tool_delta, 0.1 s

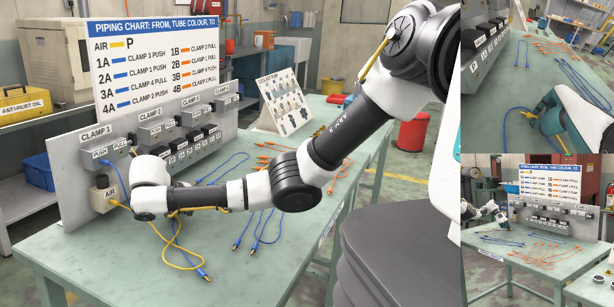R -145 510 819, -23 93 29, 80 1 60, 0, tips 15 35 125, 16 56 126, 7 44 66, -10 41 59, -21 41 53. Base. Camera 528, 0 38 92, 100 -1 0

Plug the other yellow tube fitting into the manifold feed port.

R502497500502500495500t501512497i502488496m500500498r500501498l500501499 B500500500
